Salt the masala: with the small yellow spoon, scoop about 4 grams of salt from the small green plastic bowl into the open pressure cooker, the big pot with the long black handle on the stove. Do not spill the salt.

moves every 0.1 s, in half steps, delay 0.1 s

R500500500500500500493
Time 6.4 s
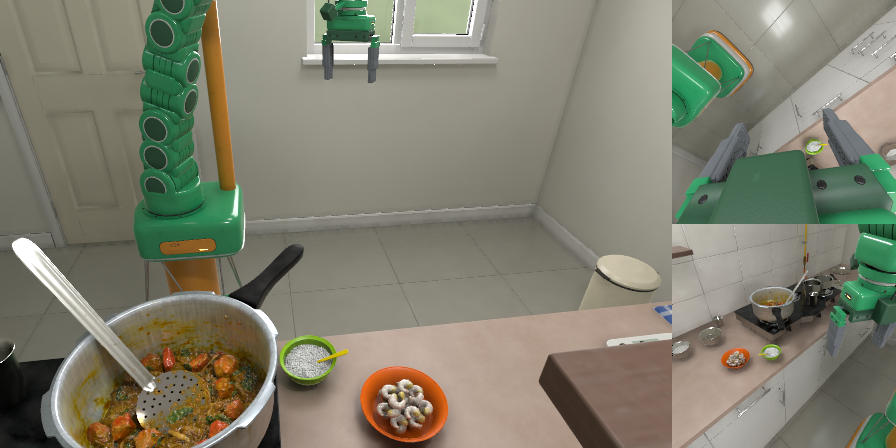C530 R512553505501600496592497462094e445488525

R498506485500504497500
R494520459500512494494
R490532440498518487500
R492540431495520479493
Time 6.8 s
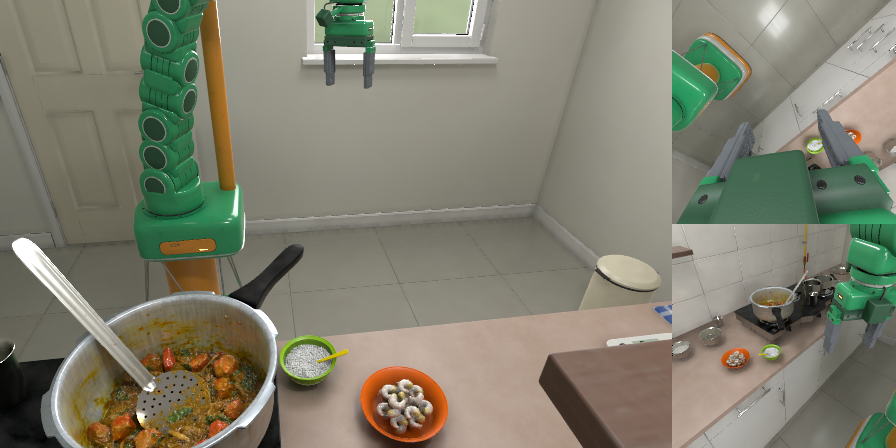C530 R511557498506600495589492455080e442489521

R495544425490520469500
R499544421487522461500
R500540416483522456493
R501542418482522454500e424520477
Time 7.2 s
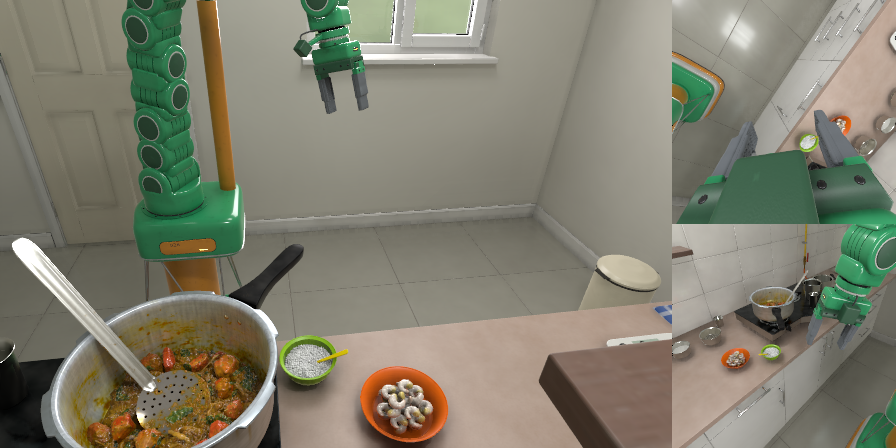C530 R510567481529594484576467444066e429491517

R503538419482520451493e428528470
R505546416482520454500e449536467
R503552404482524457493e474542469
R505560402490526467500e508542470
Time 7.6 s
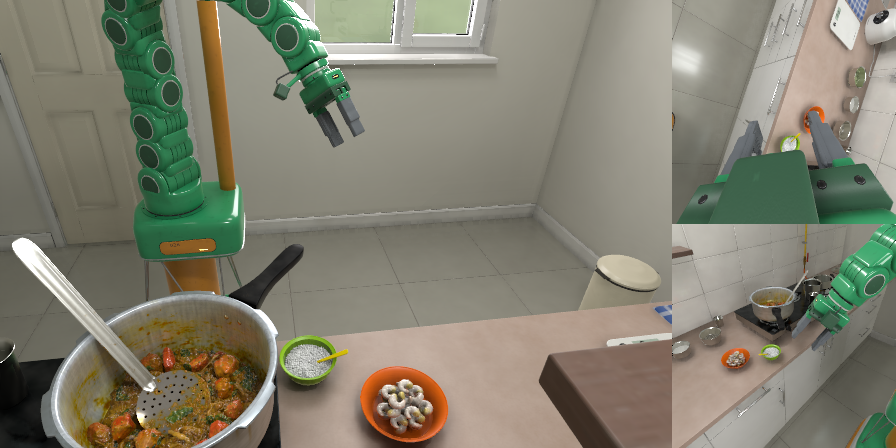C530 R511577462553577465550438439052e418498510

R506568401500526479493e539538465
R504572396505528486500
R503576395509530490494
R504580396514530496500
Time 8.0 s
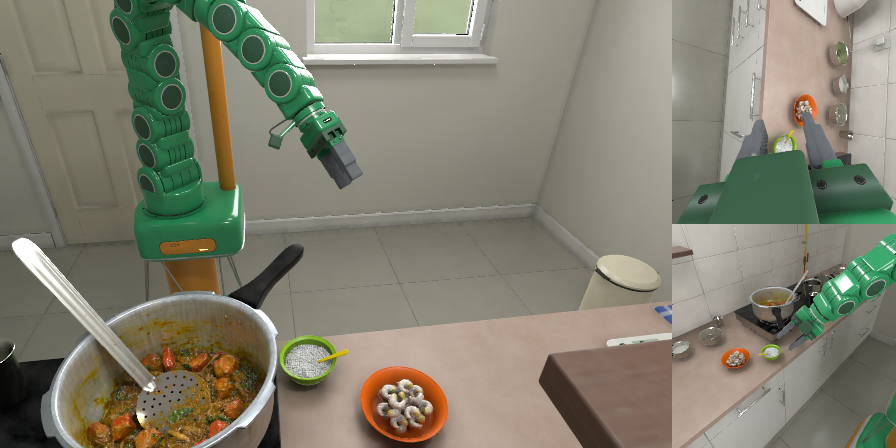C530 R513592440554572457529436429040e429506500

R503580404519530506493
R504570418522530517500
R504558439525526526500
R503548449526524528500
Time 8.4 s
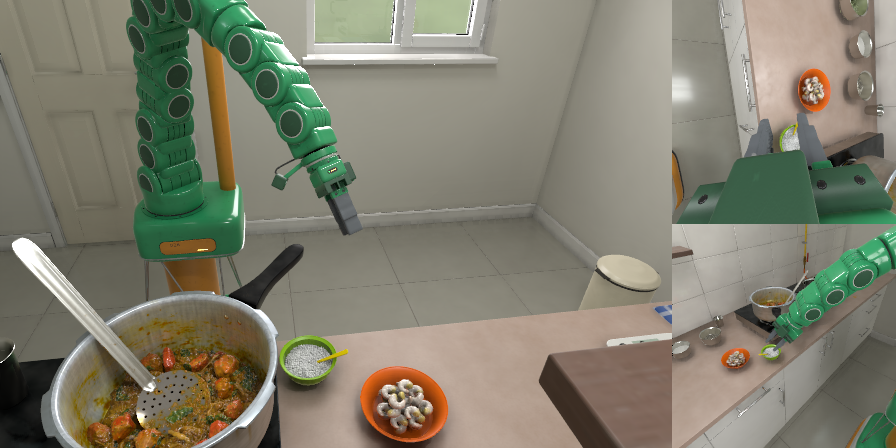C530 R513607422537584461519452414033e442514483

R502546453526524528500e569540435
R499540462523522529500
R500536467520518526500
R500534470518518525500
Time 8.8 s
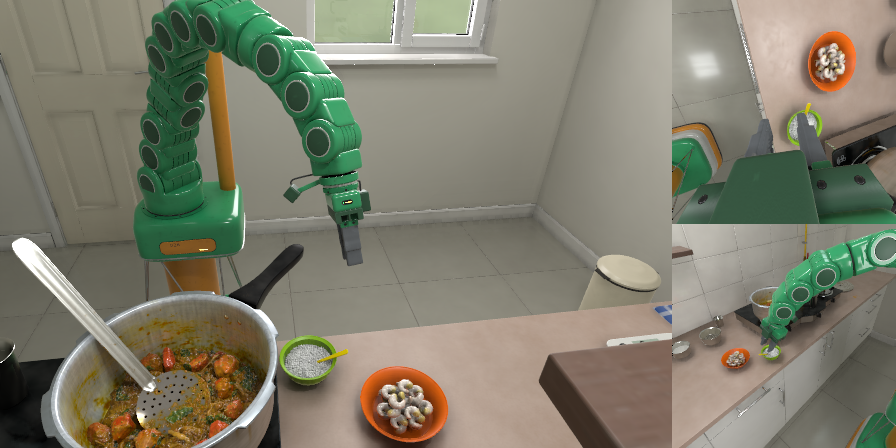C530 R513616414514595474513472405033e456523470

R498530469518518525500
R503532470518516525500
R506528473514514521500
R506528476512514516500
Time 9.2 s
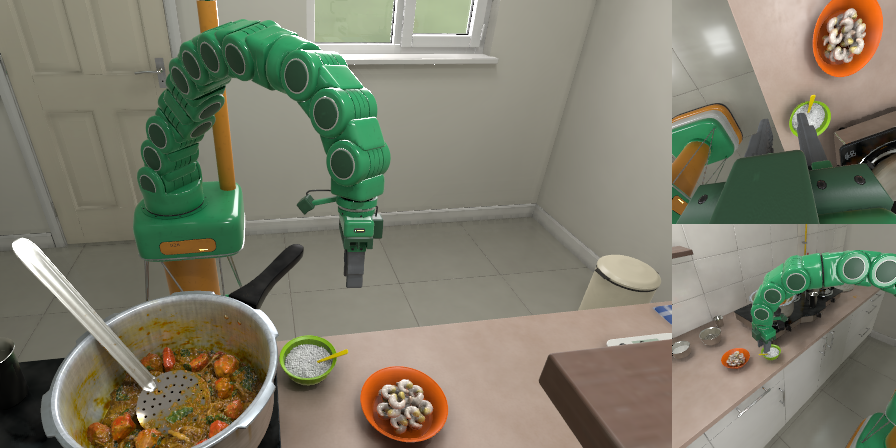C530 R513622407496599486505486401033e470534462

R506528476511514515500
R507528474512514516500
R510530474511510515500e552570460
R510532471506506511500e539566460
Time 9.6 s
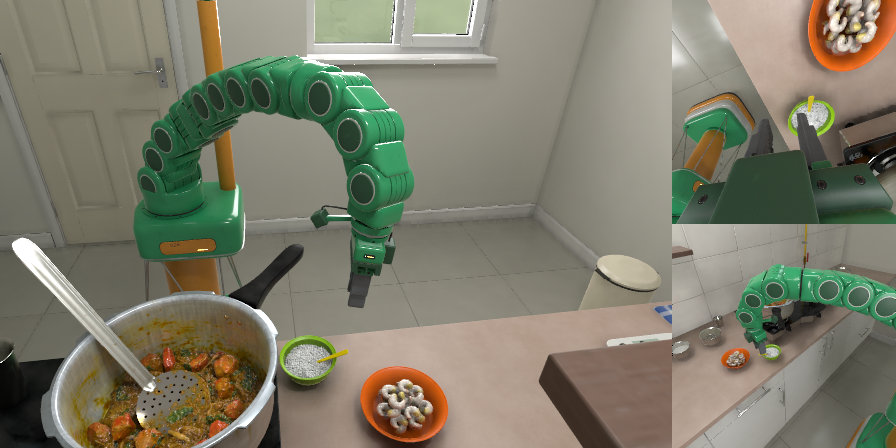C530 R515628402484599496497496400033e481548454

R508534470506504508500e529568459
R508538473506502508500e526578456
R504544469504500504500e512572454
R498552463503500500500
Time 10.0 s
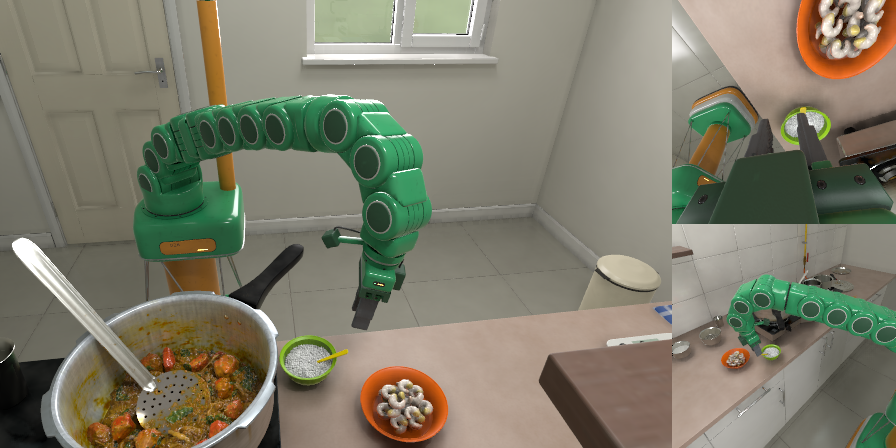C530 R516635395479598501495500400033e486563445

R496534475
R498514490
hold
hold
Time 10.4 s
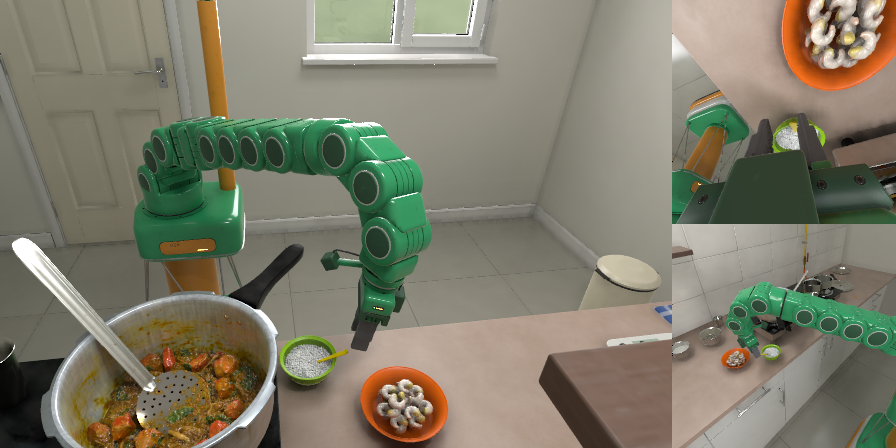C530 R516640392479598501495500400033e486568441

R494508497500498500491
R490516493500496500500
R484522491500496500500
R480524490500496500500
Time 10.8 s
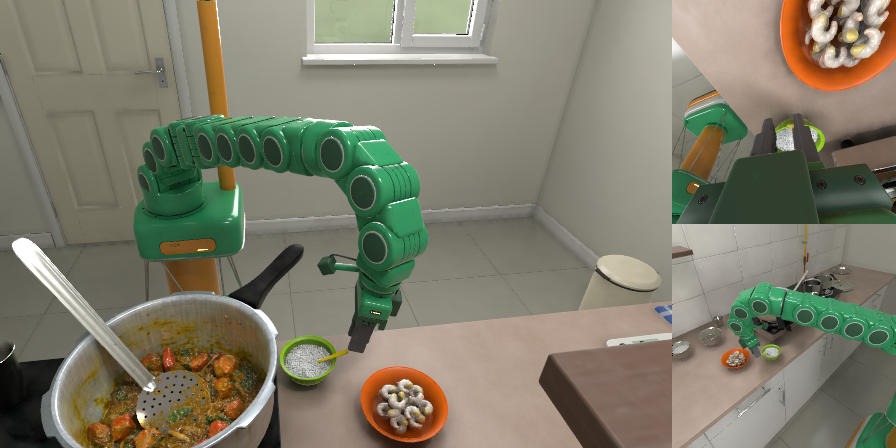C530 R514643391479598501497500400024e484568441

R480526493500496500500
R481524497
R489516498
R490510499
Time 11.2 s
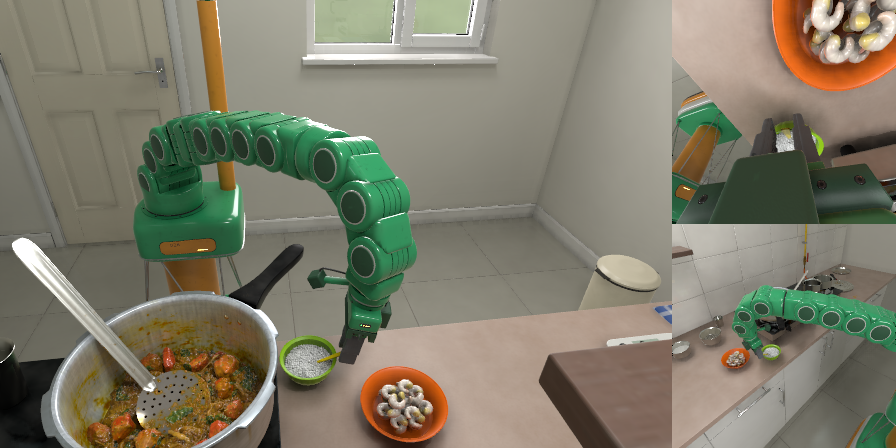C530 R510648389479598500499500400024e482567440

hold
R499500501
R501500501500498500476
hold
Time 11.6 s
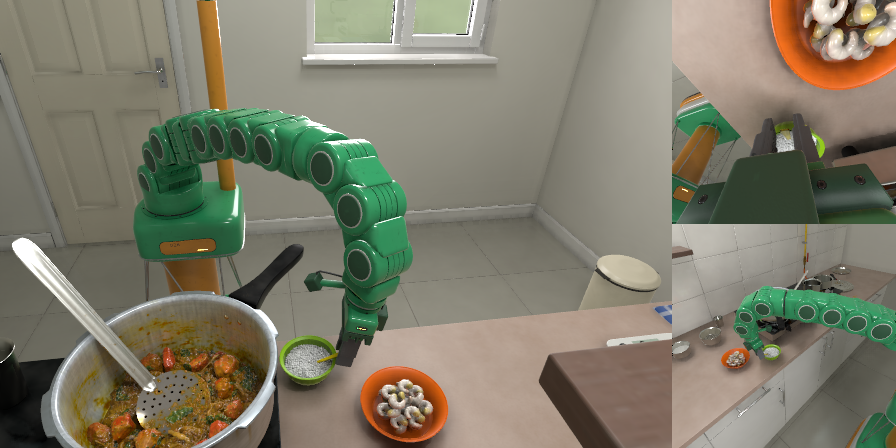C530 R509649390479598501499500400019e481567440

hold
hold
R500498500
hold
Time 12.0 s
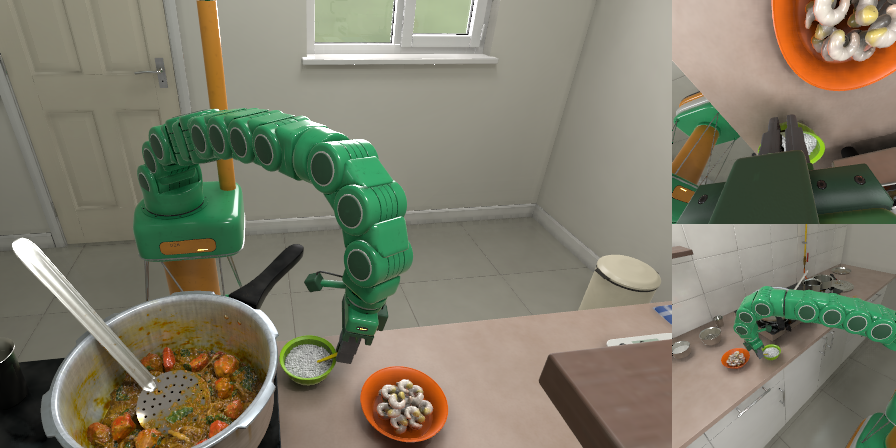C530 R509649390479598500499500400009e481567440

hold
hold
hold
hold
hold
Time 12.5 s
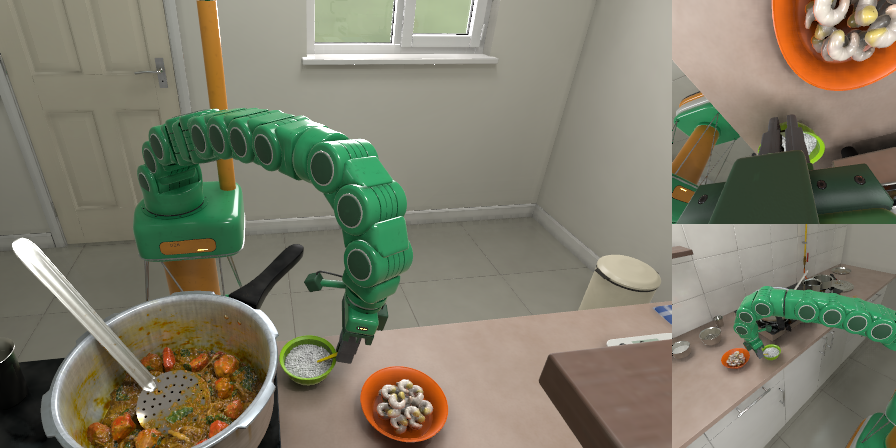C530 R509649390479598500499500400009e481566440

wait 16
R500496500
R501492501499500501500
R500492503497496503500
R502492504496492504500
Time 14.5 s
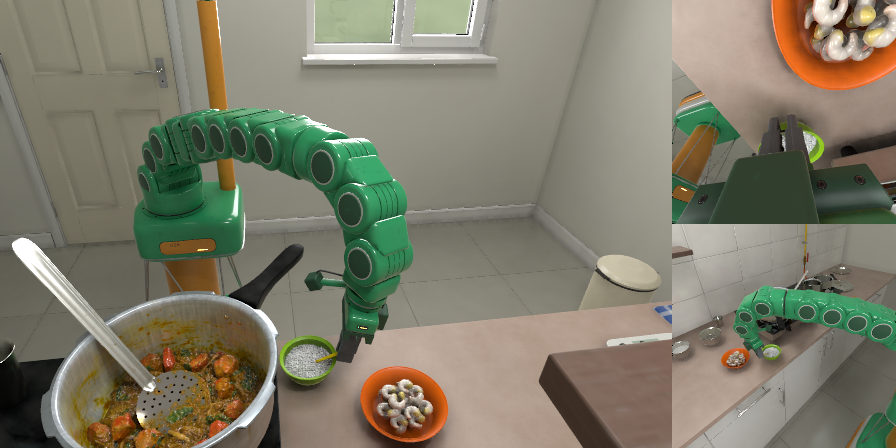C530 R510648390479598500500500400009e482566441

R502490507495490506500
R505490510493488507500
R506494514486482509500
R508498521479476511500
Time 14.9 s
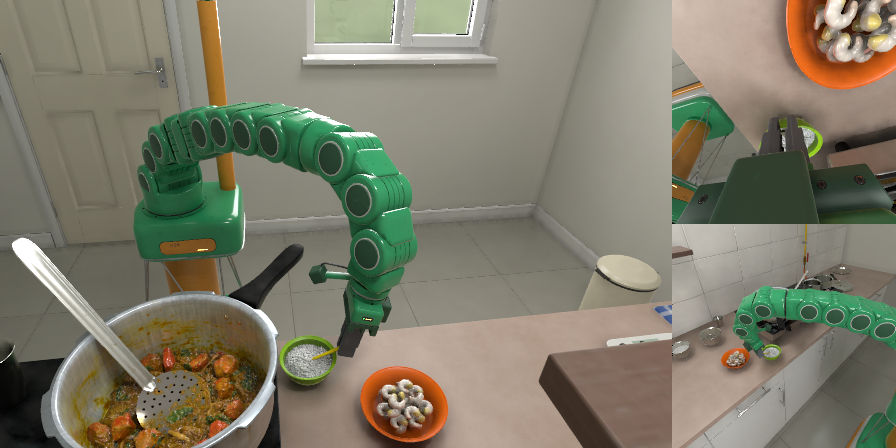C530 R510646391474596493509495400009e484562446

R501498525472474510500
R501494525466472507500
R498496523466474505500
R498496520467476500500
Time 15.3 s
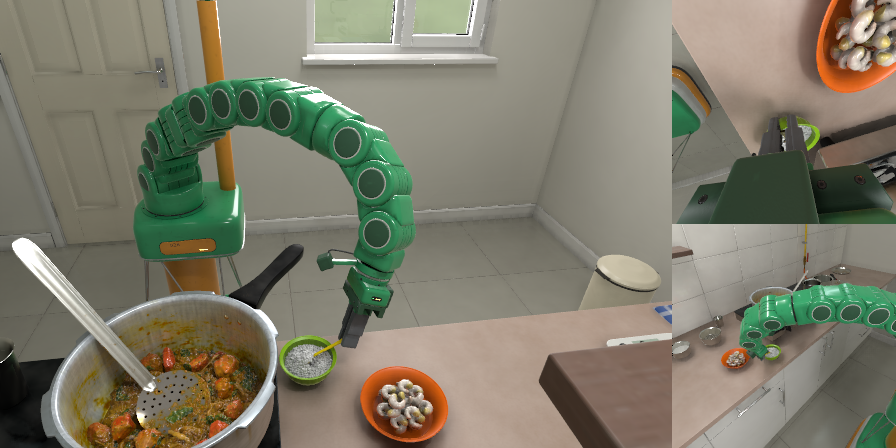C530 R511646396472590466529475408009e486554464

R498500520469476496500
R497496519466478491500
R494498516464482486500
R494498513467484486500
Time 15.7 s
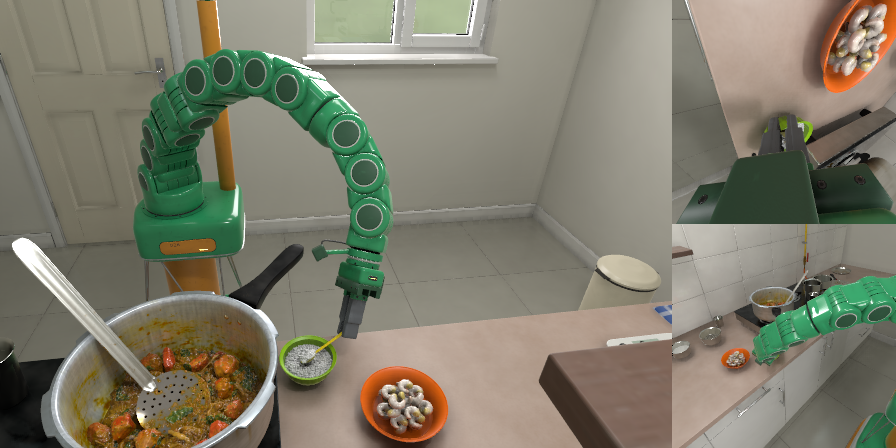C530 R511646400484579440542451424009e485552483

R495502509471486487500
R496498507475492486500
R497500506481494485500
R497502503488496492500
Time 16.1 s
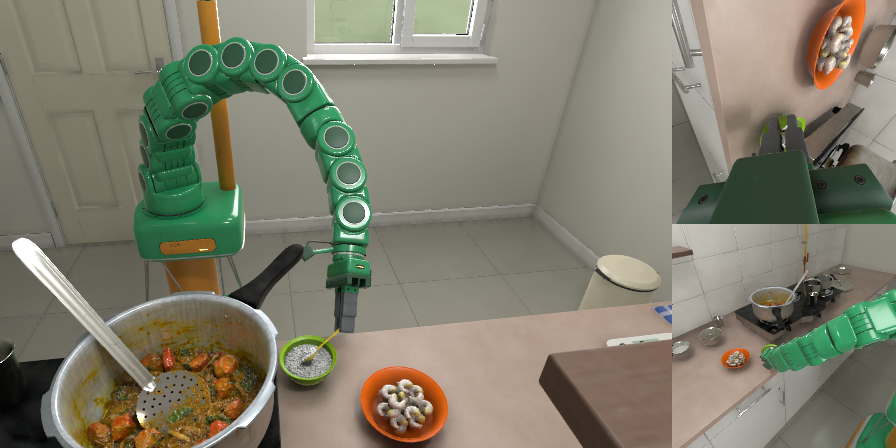C530 R509646402497565424541432439009e485560499

hold
hold
hold
R500498500
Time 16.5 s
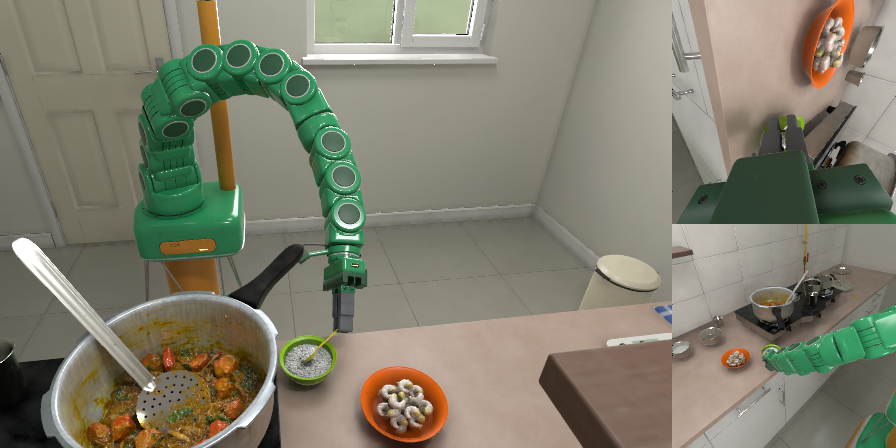C530 R509646402500563422541429442009e485561501

hold
R500496500
hold
hold
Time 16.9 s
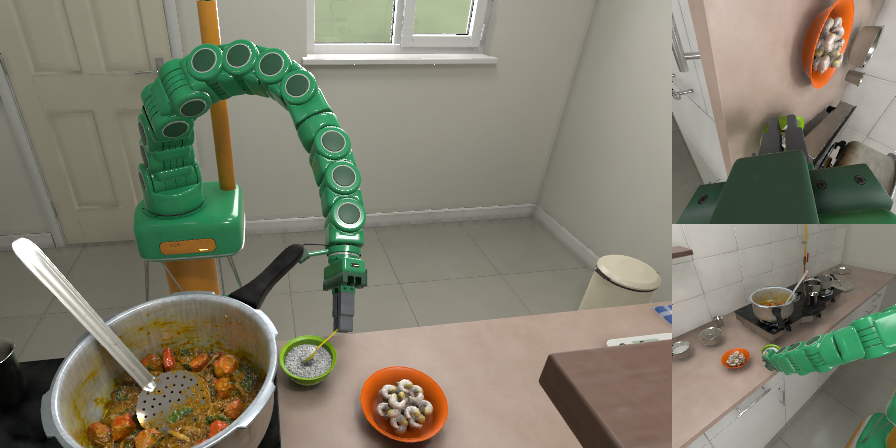C530 R509646402500563422541429442009e485561501

hold
hold
R499498501494502495500
R497498503489504488500
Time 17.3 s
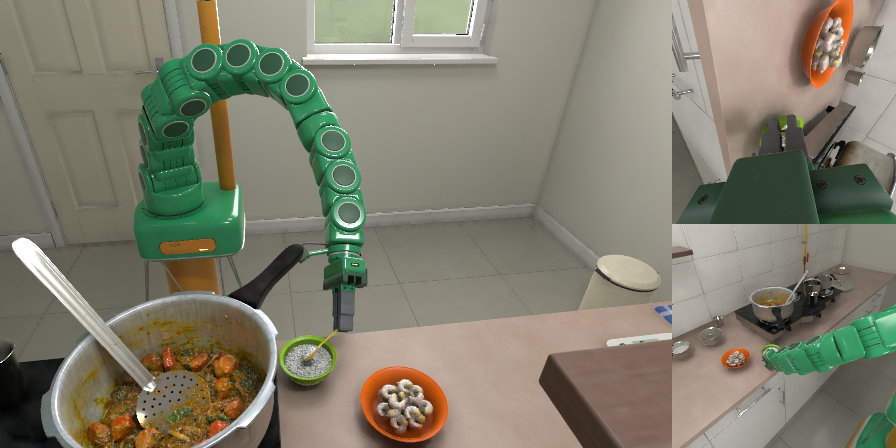C530 R509646402500563422540429443009e485562502

R499498501489504488500
R499498501491502492500
R499500501494500495500
hold
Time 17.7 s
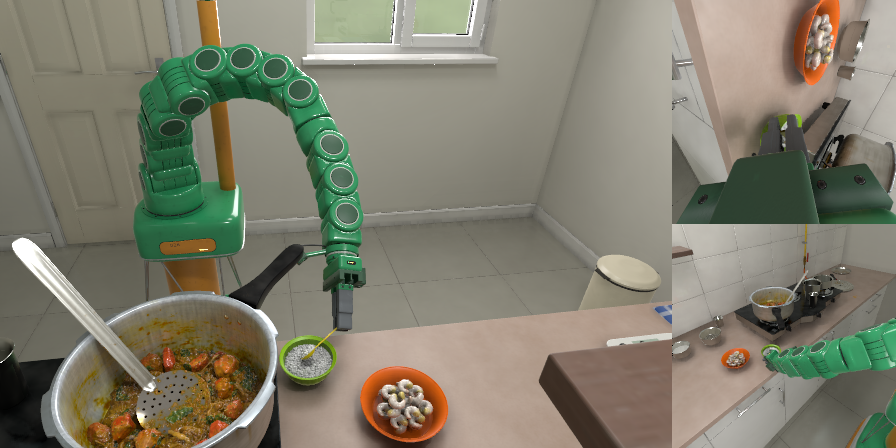C530 R509645403503557418533422447009e484567508

hold
R499500499
hold
hold
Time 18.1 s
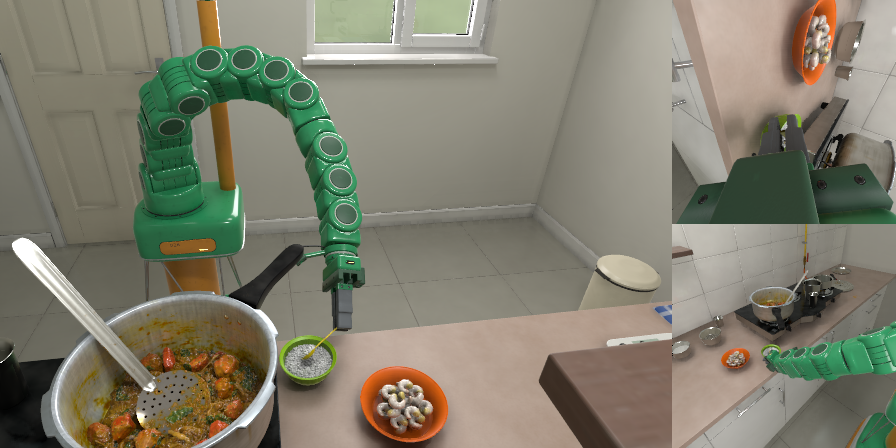C530 R509645402503556417533421448009e484568508

hold
hold
hold
hold
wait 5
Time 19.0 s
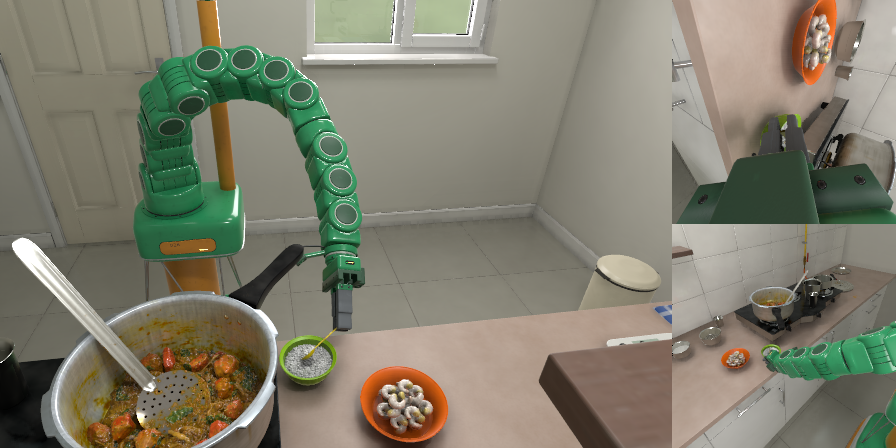C530 R509645402503556417533421448009e484568508

R500498500496502496500
R500498500492504490500e499520516
R500500500491502489500e499520516
R500500500492502490500e501516511
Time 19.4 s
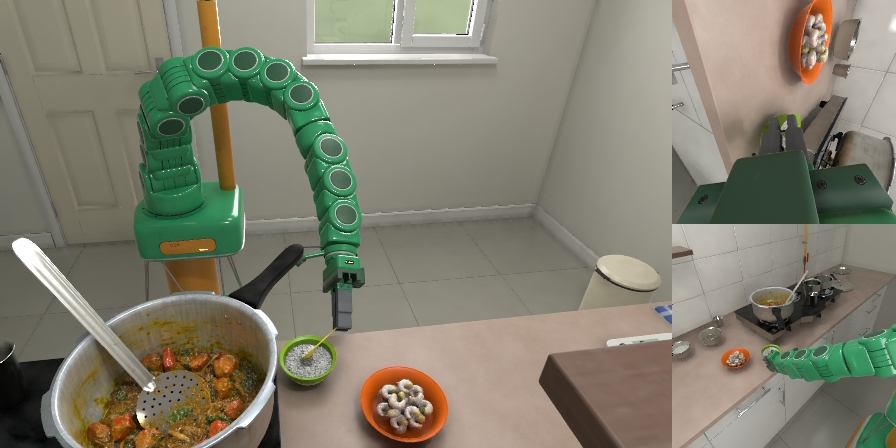C530 R509645402504553415529418450009e484571510

hold
R500498500
hold
hold
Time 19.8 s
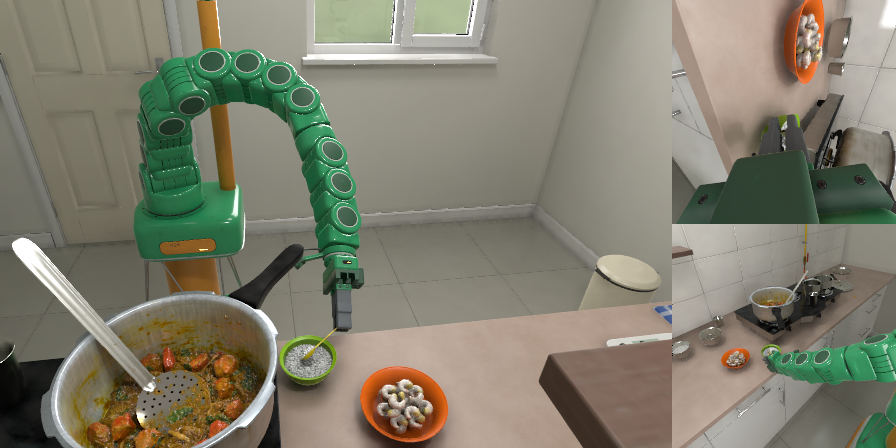C530 R509645402505551414526416452009e484572511

hold
hold
R499500499
hold
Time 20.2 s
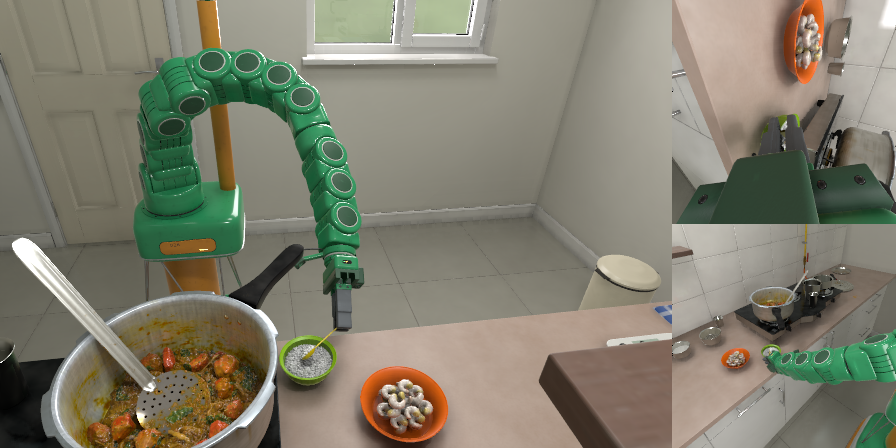C530 R509645402505551414526416452009e484572511

hold
hold
R500500500
R499502501505498507500
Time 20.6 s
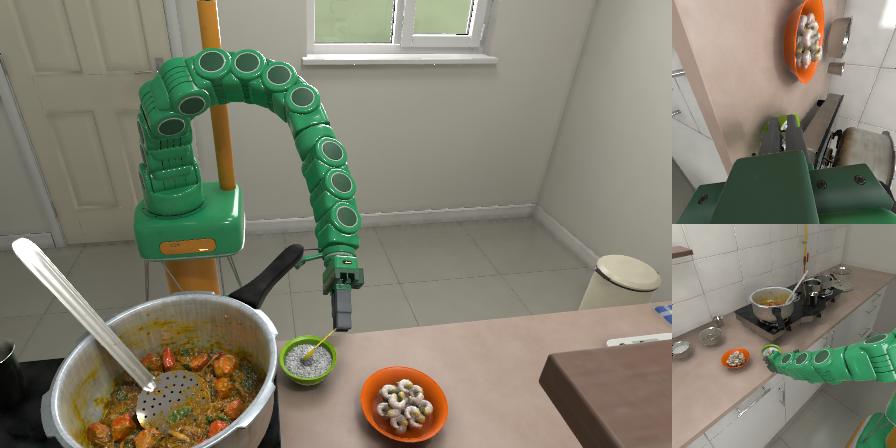C530 R509645402505551414526416452009e484572511

R499502501512494519500
R497504503519492530500
R496504504522492533500
R499500504523492534500e501440439
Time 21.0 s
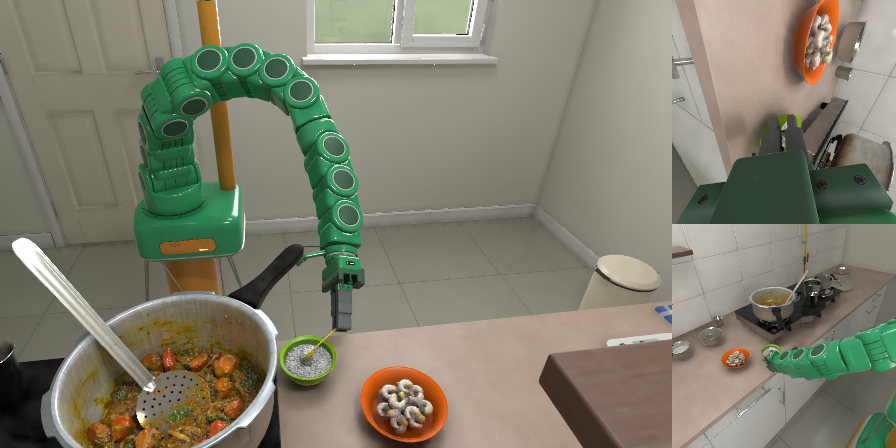C530 R508646403500559420541426446009e486561502

R497496503523492534500
R499492504524490533500
R500482503524492533500
R504472501525492536500
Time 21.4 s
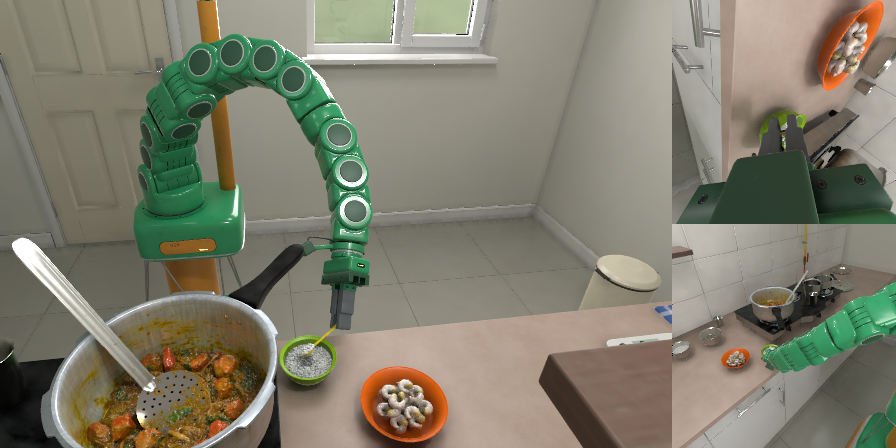C530 R508645404489571431560450438009e485550488

R506462500526490537500
R508448497522490533500
R508440494515492525500
R511430491507490517500
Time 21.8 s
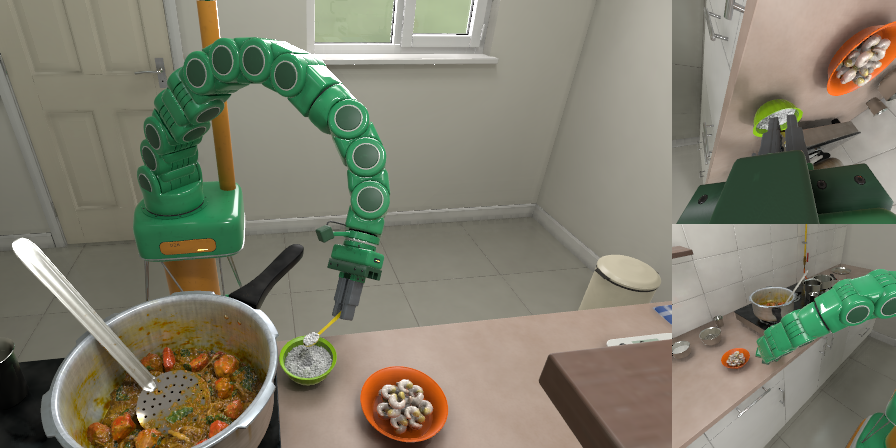C530 R509636403475578443573478436009e485544479

R511424491500490508500
R511420488499490504500
R506422487499490501500
R498422485497488500500
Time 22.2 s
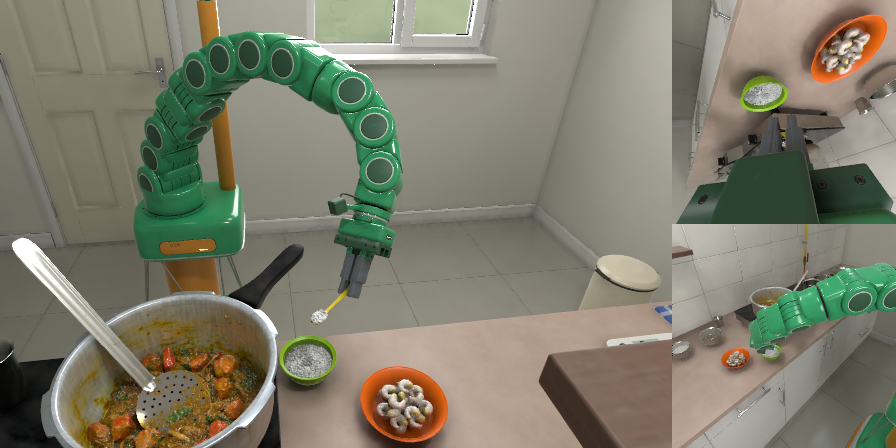C530 R511620401474578443579484441009e482536480

R489422479496488499500
R482426473497486497500
R471430466496484496500
R463440461495486493500
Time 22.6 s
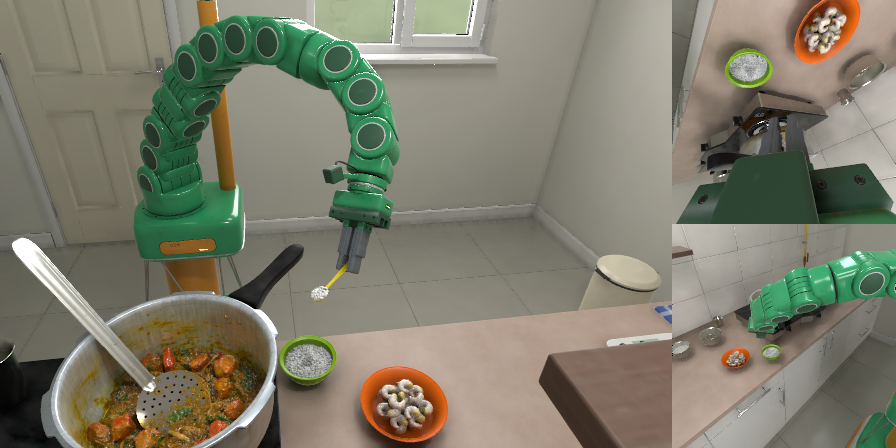C530 R508604396481577439584481450009e473526480

R458446457495488490500
R457456456497490492500
R458468451498494493500
R460476448498498493500
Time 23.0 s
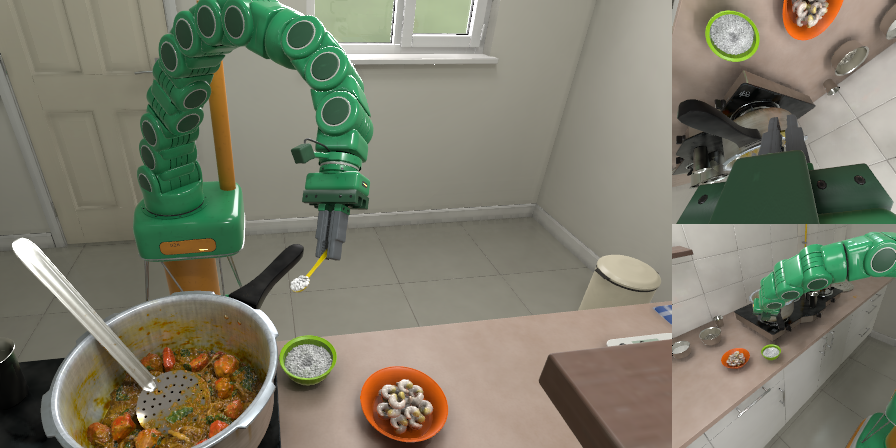C530 R499593387491576436587475458009e460519476

R462482447500500494500
R460488445501502496500
R460494445501502496500
R462498450501502496500
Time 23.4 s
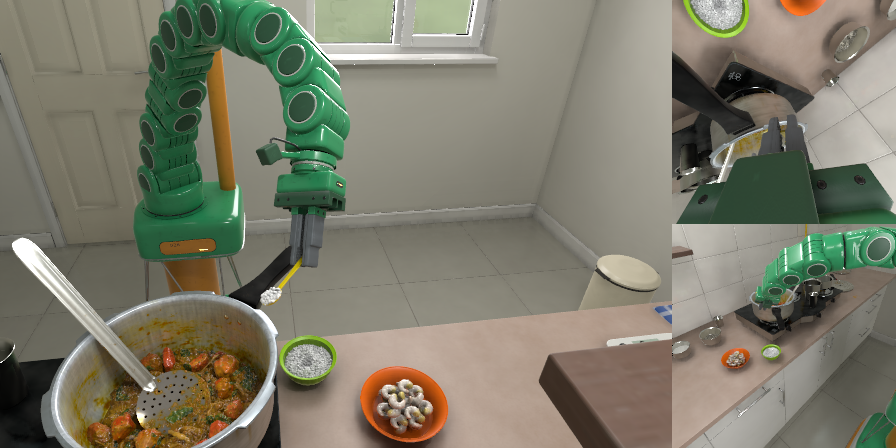C530 R491590375494577437586472457009e453519467

R462504450501502496500
R465506449501502496500
R466506448504504496500
R474504460
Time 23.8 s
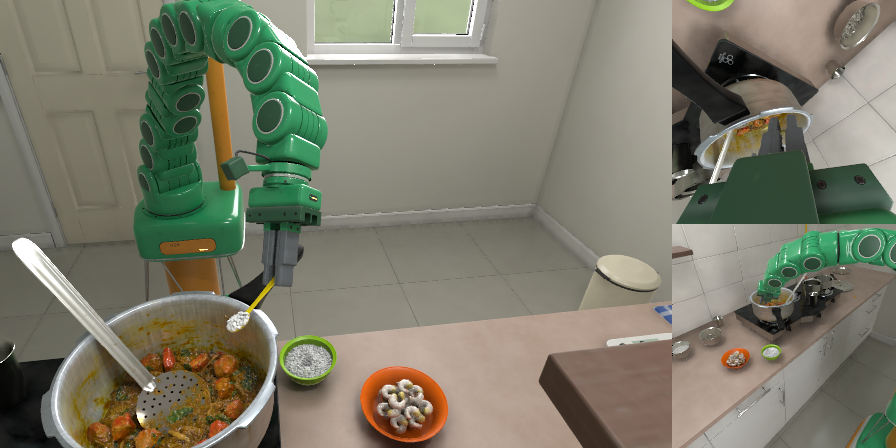C530 R483591364495579439584470455009e447521458

R486502482
hold
hold
hold
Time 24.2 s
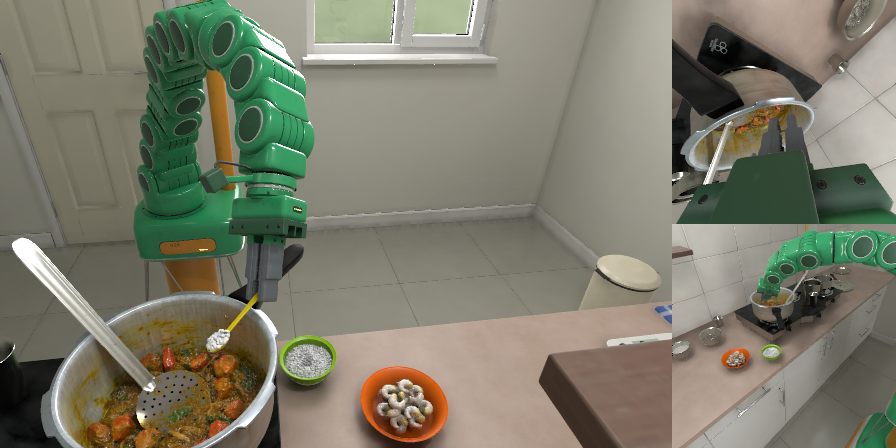C530 R480591360495579439583470454009e446522456

hold
hold
R501500501
hold
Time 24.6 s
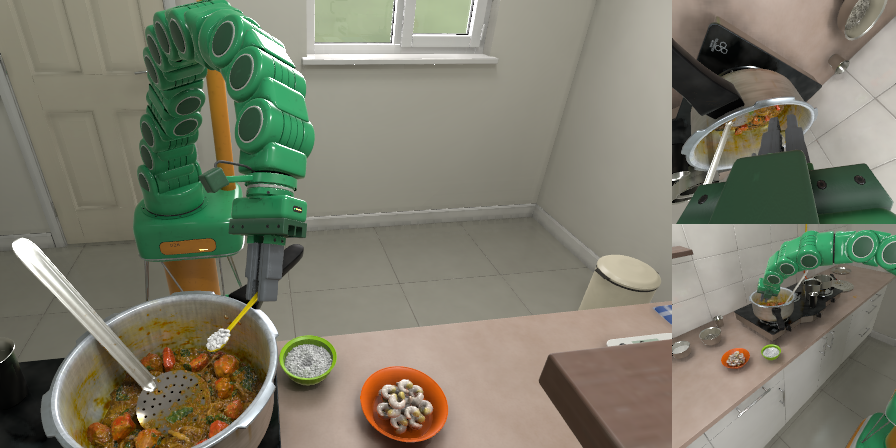C530 R480591360495579439583470454009e446522456

hold
hold
R504500498499506489500
R507500498500512479500
R507500495501514472500
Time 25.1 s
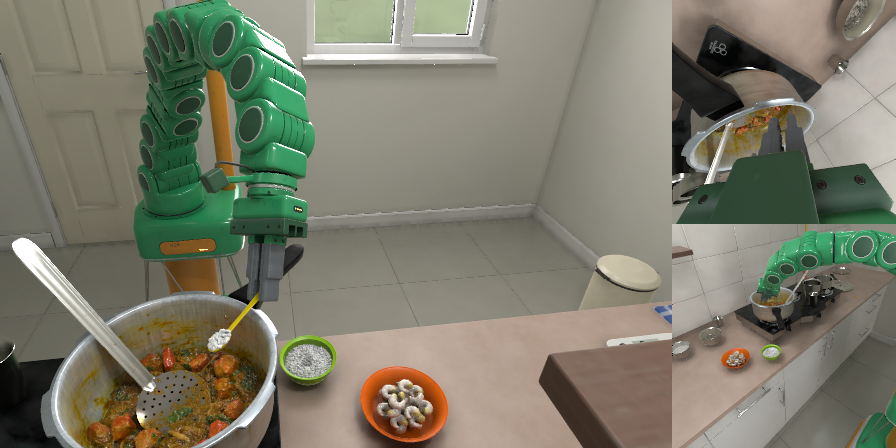C530 R481591360497579439580465451009e445522456

R508500494500516467500
R507498493498516466500
R507498493500518465500
R507494490501520460500
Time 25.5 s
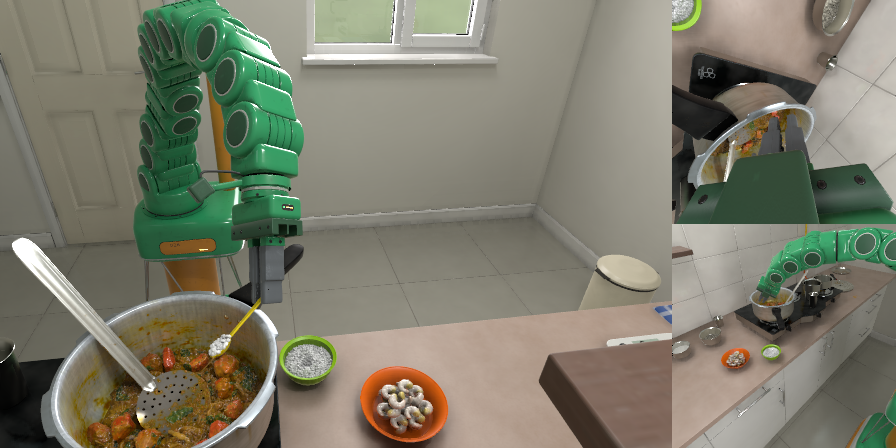C530 R482591359509578439564448443009e439521455

R505492491502522459500
R502488491501522457500
R501488490500522455500
R498486490500522452500e449500497
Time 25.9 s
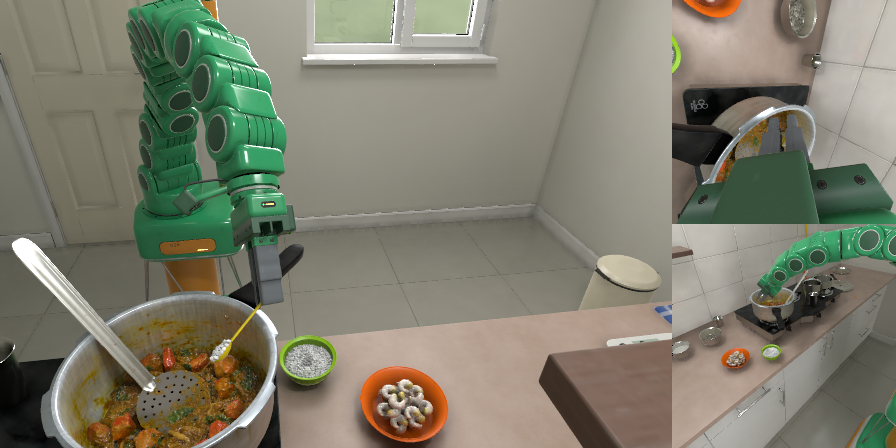C530 R484590357522574436535433434009e432520454

R495482490499524450500e450498501
R492478490497524449500
R490482491500526446500
R487478488500528443500
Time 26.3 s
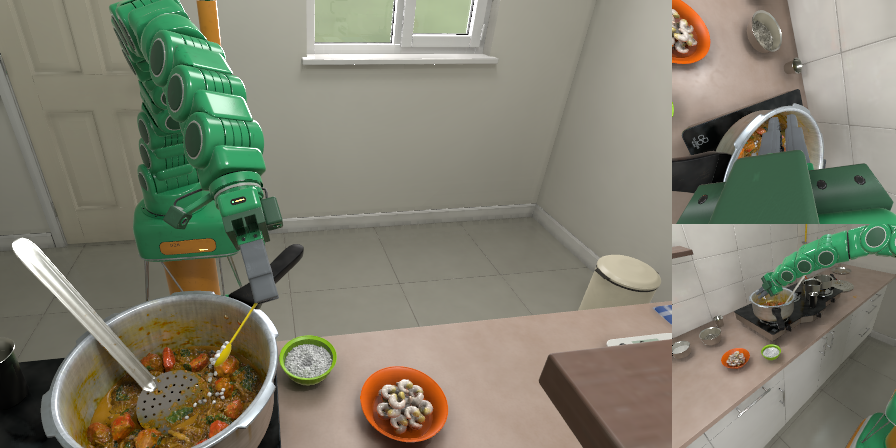C530 R483586355535563430496427432009e423520455

R485478487500530441500
R481480485502532438500
R479480484502534435500
R475482486502534438500
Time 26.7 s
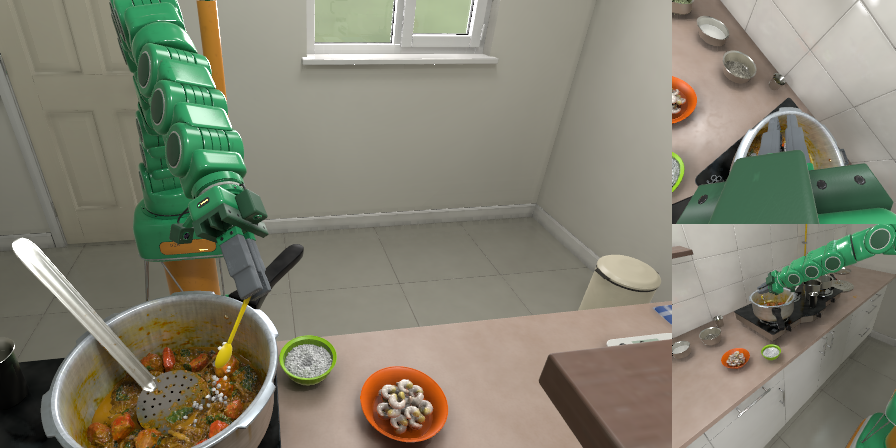C530 R480581352542546422449440438009e424520459

R474482487501532439500
R474488490501532442500
R475492491501530448500
R484494494501518469500
